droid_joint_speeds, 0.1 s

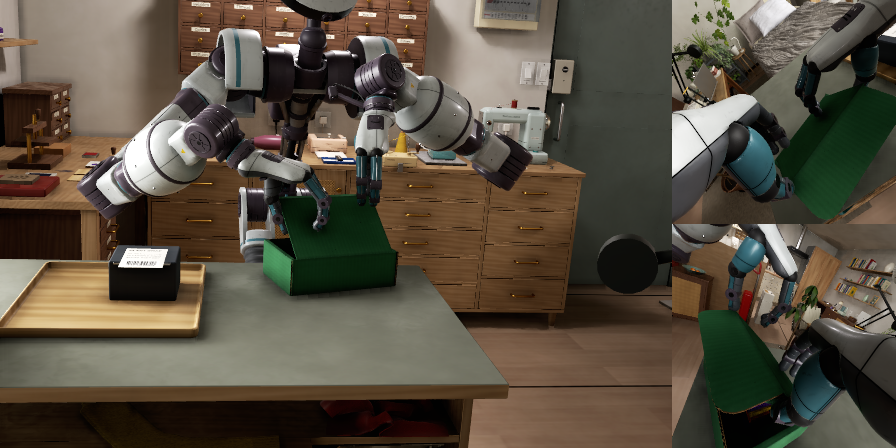R joints 68 42 -27 103 87 -70 -19, 730 -152 991, -1 35 -94, 53 80 29, 51, tips 18 20 153, 30 91 155, 6 92 155. L joints 93 28 -56 114 49 -100 52, 691 -13 1041, -8 2 -100, -96 26 8, 47, tips 13 -21 153, 30 -88 154, 6 -89 155. Torso joints 435. Base. Camera 2173 -510 1361, -93 27 -24, 27 96 6

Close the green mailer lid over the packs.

[-0.02, 0.01, 0.02, -0.01, 0.03, 0.01, 0.00, 0.70, 0.010, 0.010, -0.010, 0.000, 0.000, 0.000, 0.000, 0.000, 0.000, 0.03, -0.03, -0.05, -0.01, -0.04, -0.07, 0.01, 0.73, 0.023, -0.007, 0.002, 0.000, 0.000, 0.000, 0.000, 0.000, 0.000, 0.000, 0.000, 0.000, 0.00]
